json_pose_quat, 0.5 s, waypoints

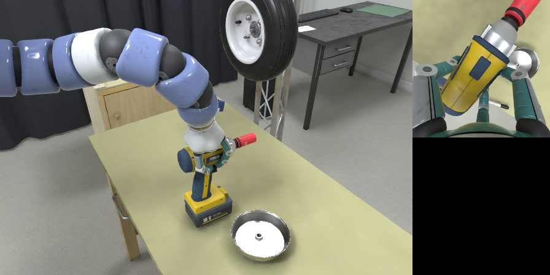R 685 -268 203, 24 20 -95, 6 -98 -19, 41, tips 0 -45 146, 14 19 144, -9 14 144. Camera 363 -807 716, 41 71 -57, 85 -52 -2
{"arm": {"position": [0.685, -0.268, 0.203], "rotation": [0.097, -0.988, -0.018, -0.121], "gripper": 0.041, "thumb": [0.000, -0.045, 0.146], "index": [0.014, 0.019, 0.144], "middle": [-0.009, 0.014, 0.144]}}

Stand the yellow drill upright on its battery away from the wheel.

{"arm": {"position": [0.685, -0.270, 0.204], "rotation": [0.099, -0.987, -0.018, -0.123], "gripper": 0.026, "thumb": [0.000, -0.015, 0.137], "index": [-0.010, -0.007, 0.123], "middle": [0.014, -0.008, 0.122]}}
